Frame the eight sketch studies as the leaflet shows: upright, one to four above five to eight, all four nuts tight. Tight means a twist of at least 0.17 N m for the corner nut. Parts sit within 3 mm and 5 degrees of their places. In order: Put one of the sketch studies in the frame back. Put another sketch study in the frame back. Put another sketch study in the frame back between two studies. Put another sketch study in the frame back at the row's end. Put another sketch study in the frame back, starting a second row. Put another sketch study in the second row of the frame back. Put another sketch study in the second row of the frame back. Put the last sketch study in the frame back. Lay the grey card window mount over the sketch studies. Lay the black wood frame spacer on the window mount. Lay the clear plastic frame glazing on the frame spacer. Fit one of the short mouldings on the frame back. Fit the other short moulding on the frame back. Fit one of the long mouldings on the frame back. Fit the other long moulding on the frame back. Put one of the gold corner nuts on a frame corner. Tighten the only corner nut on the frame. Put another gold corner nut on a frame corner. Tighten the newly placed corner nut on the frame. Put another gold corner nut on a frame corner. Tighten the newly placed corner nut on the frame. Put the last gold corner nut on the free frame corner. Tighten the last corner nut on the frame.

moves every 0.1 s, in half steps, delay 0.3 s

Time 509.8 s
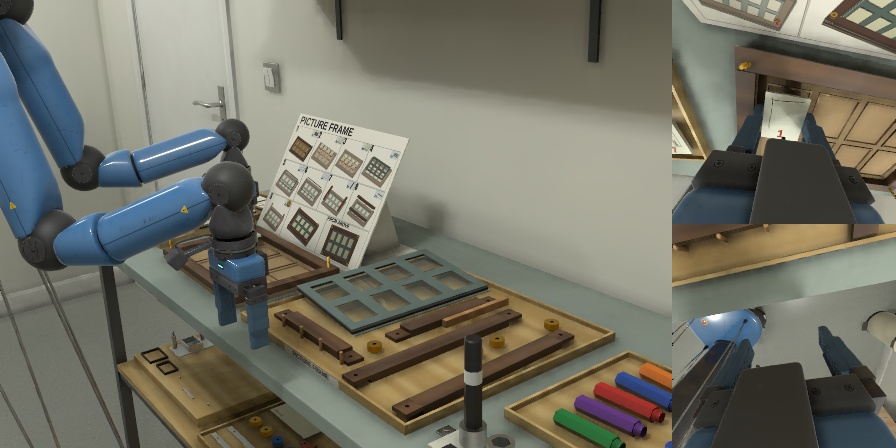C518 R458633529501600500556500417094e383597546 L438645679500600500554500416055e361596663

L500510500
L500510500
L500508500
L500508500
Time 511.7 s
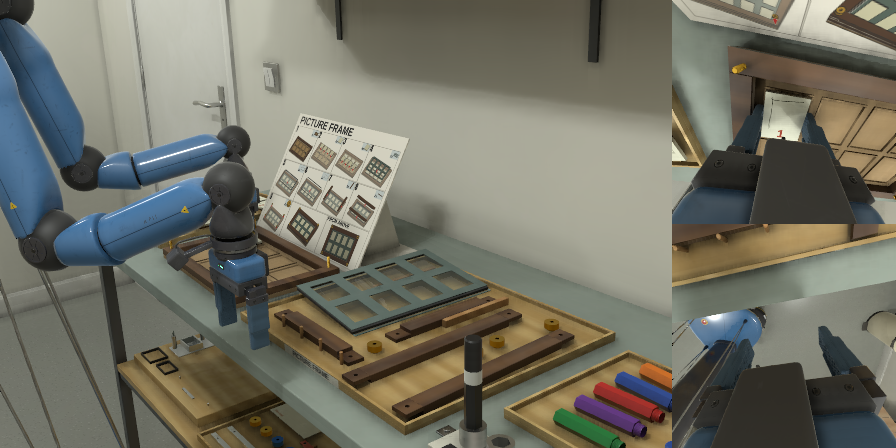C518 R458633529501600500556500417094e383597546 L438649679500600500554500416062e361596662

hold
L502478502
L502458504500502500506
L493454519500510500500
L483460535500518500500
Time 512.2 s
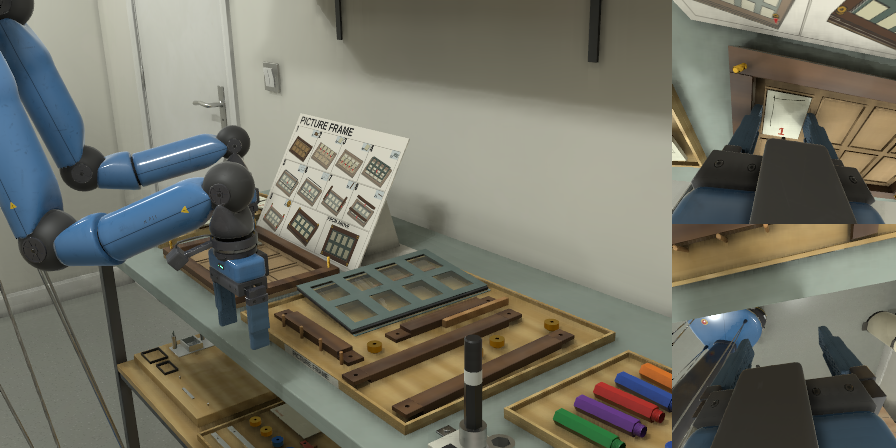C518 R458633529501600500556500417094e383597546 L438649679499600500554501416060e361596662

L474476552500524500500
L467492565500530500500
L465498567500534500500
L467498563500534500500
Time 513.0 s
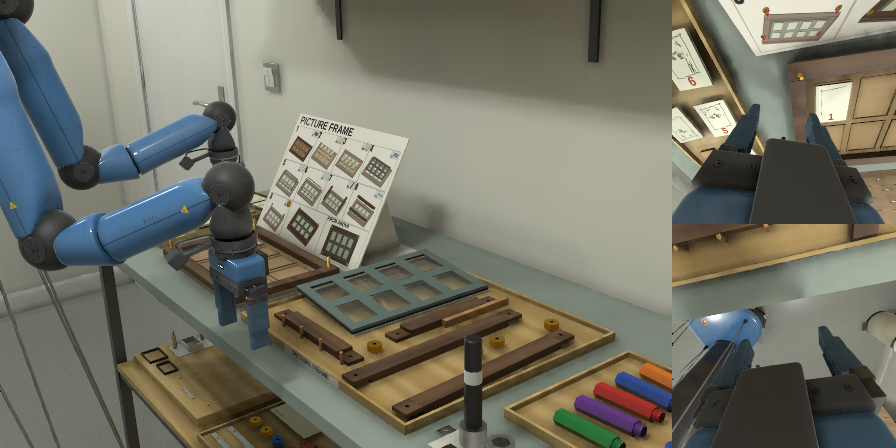C518 R458633529501600500556500417094e383597546 L429639700500600500522500402066e358597667

L469498564500534500500
L475498566500534500500
L495498567502532500500
L515498565502532502500
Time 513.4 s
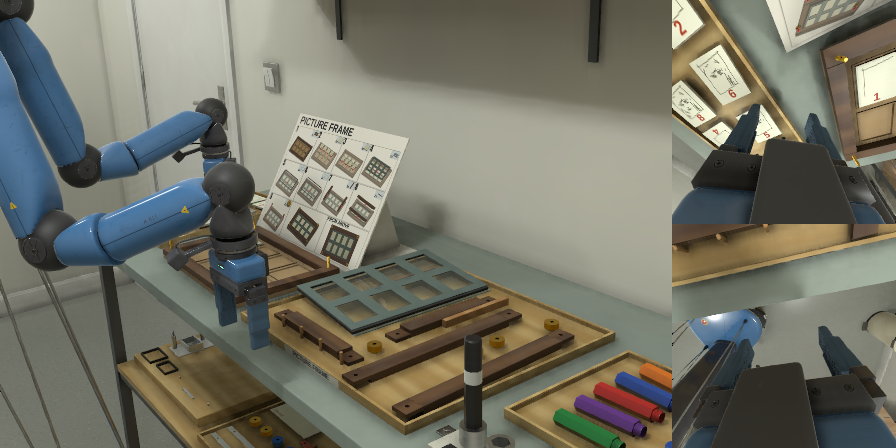C518 R458633529501600500556500417094e383597546 L422639714500600500496500400066e357597671

L523498566502534502500
L523500566500534500500
L523500568500532500500
L521502569502532500500
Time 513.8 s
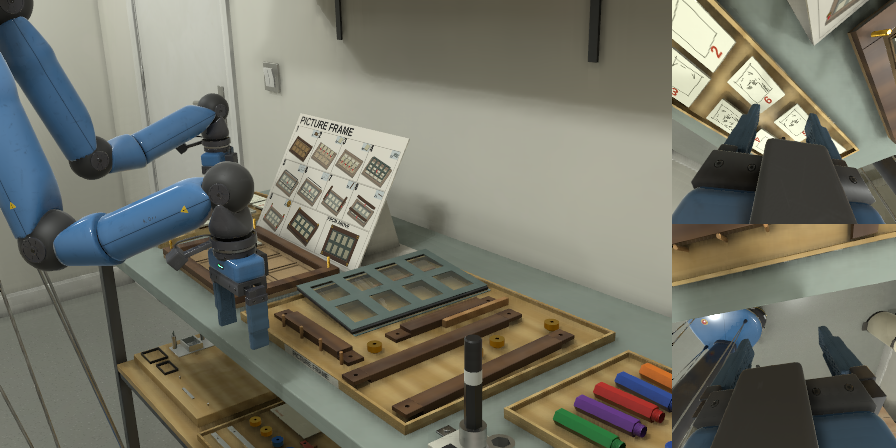C518 R458633529501600500556500417094e383597546 L422638729500600500470500405066e361594678

L519502567502534498500
L519502567500534498500
L523502568500532500500
L525502570502532500500
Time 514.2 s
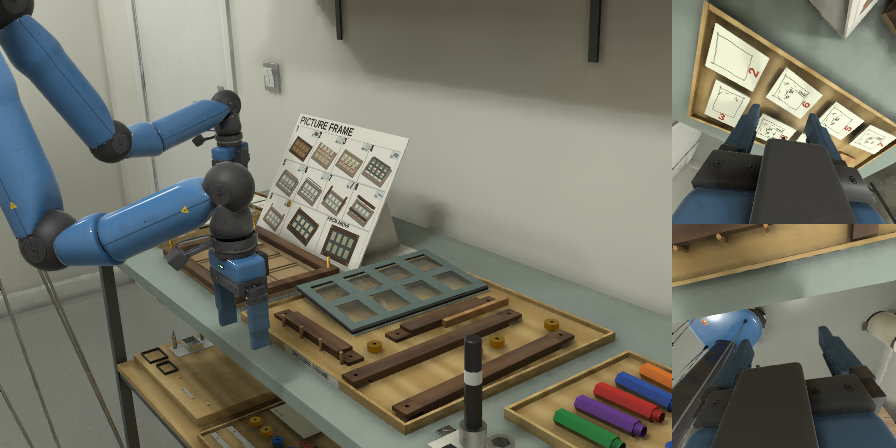C518 R458633529501600500556500417094e383597546 L428639744500600500447500415066e369588688

L525506564502532500500
L522514555502528500500
L512522533502516500500
L505528512
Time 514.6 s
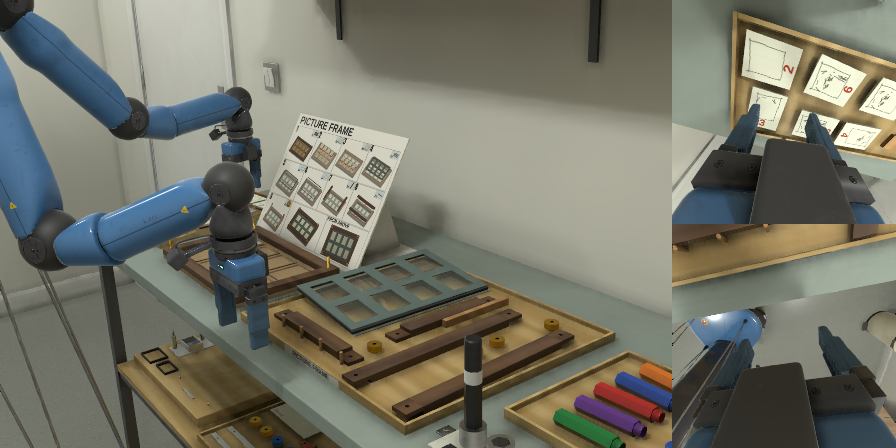C518 R458633529501600500556500417094e383597546 L433640760500600500427500432066e377578700

L502520500
L502506498500500498500
hold
hold
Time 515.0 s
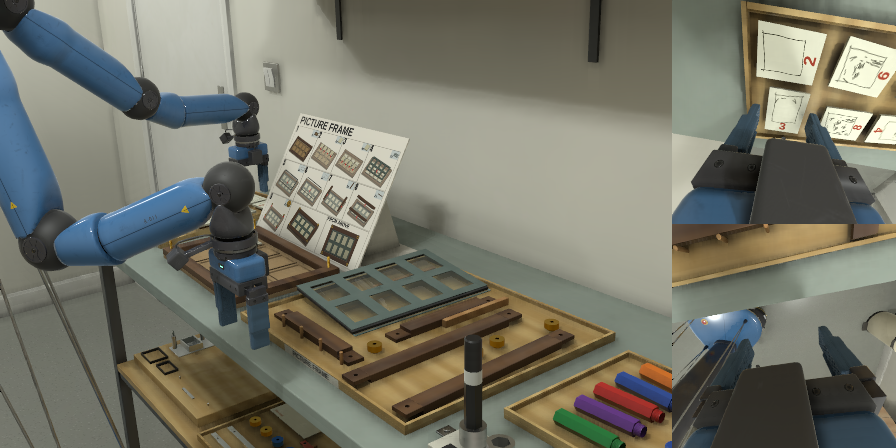C518 R458633529501600500556500417094e383597546 L435645766499600500420499440066e383568708

L500502500
L498504502
L498508500
L498510498
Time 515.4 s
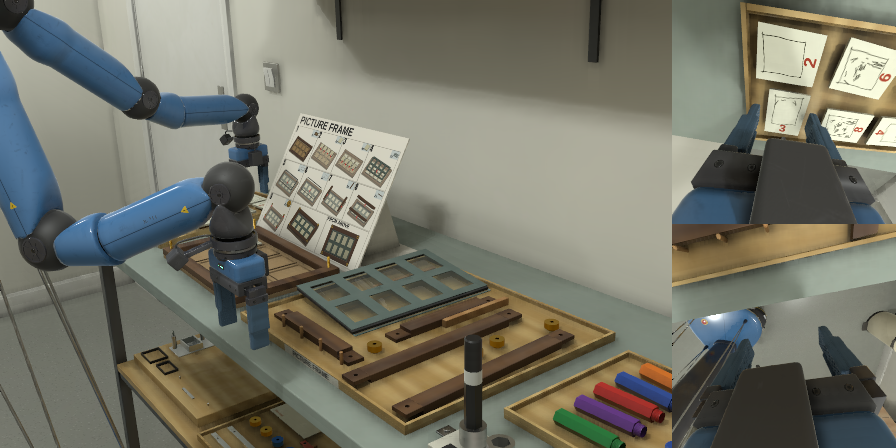C518 R458633529501600500556500417094e383597546 L436646766500600500420500440066e383568708

L498508496
L498506498
hold
hold
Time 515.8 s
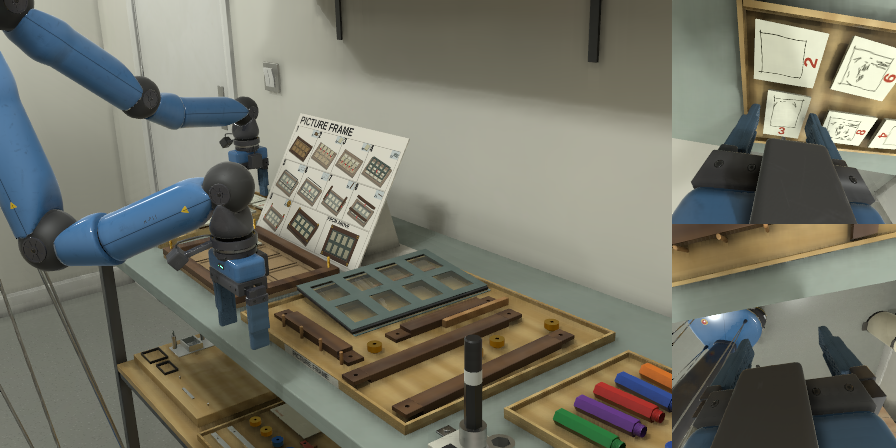C518 R458633529501600500556500417094e383597546 L435648766500600500420500440066e383568709

L500498500500500500484
hold
hold
L500500500
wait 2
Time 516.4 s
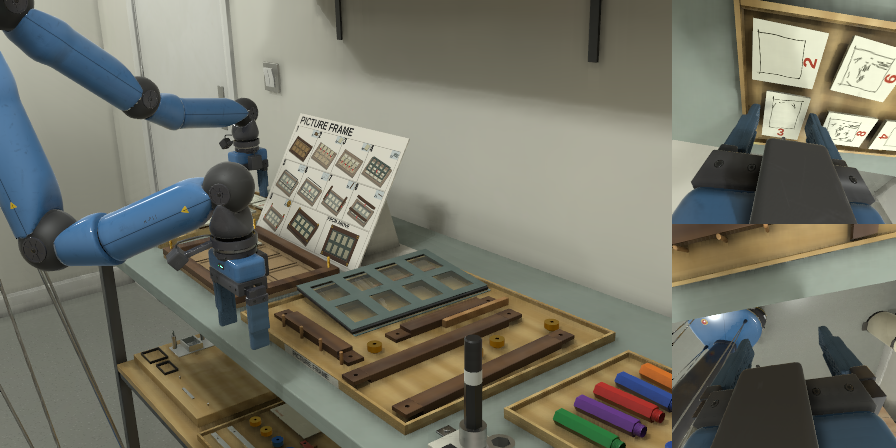C518 R458633529501600500556500417094e383597546 L435648765500600500420500440066e383568709

L500500500500500500493
L500500500500500500504
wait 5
L498480500
L496460496
L488460473500492500500
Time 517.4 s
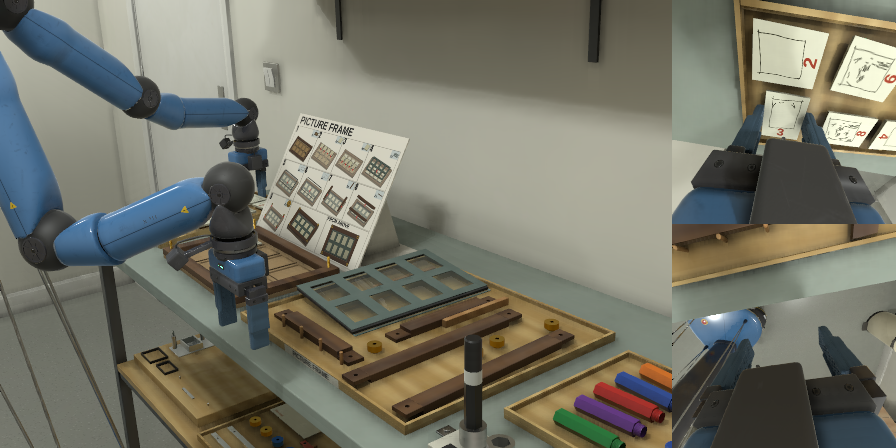C518 R458633529501600500556500417094e383597546 L435648765500600500420500440055e383567709

L482468447500482502500
L475482428500476502500
L470494420500472500500
L470502418498470500500
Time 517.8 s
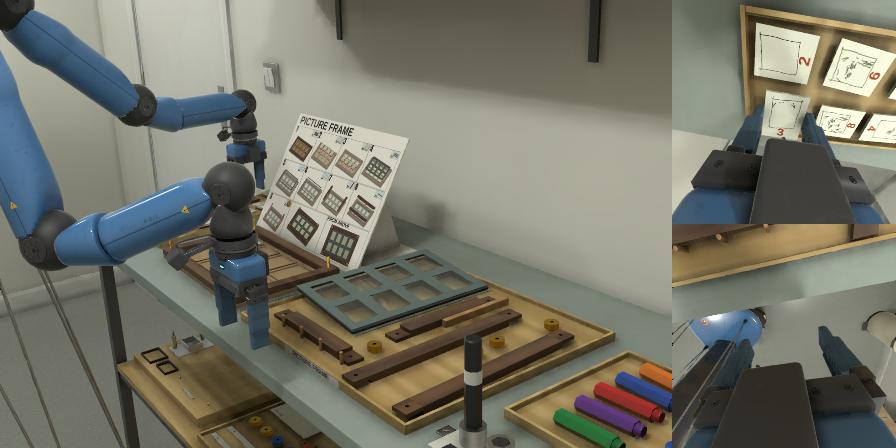C518 R458633529501600500556500417094e383597546 L434642763500600500422500438055e380573705

L472504420498472500500
L472504422498472500500
L470502422498472502500
L474500420498472502500
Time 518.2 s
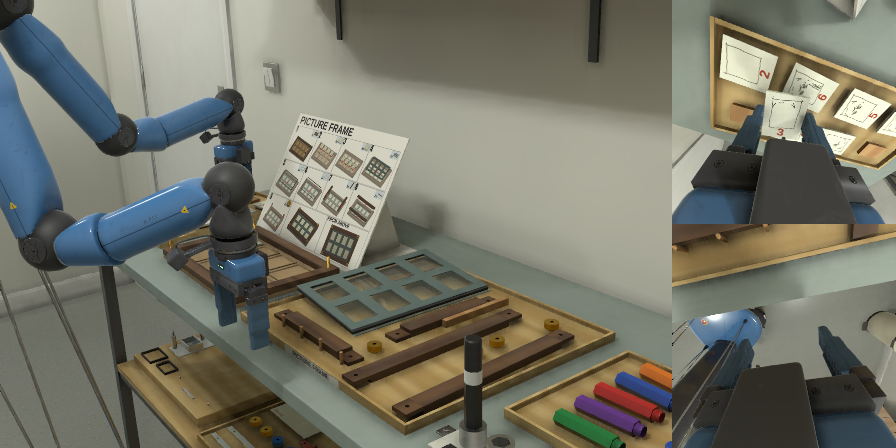C518 R458633528501600500556500417094e383597546 L428639747500600501436501423055e371586691

L482500421500472500500
L504502421500472500500
L528502424498470500500
L539500425498472500500
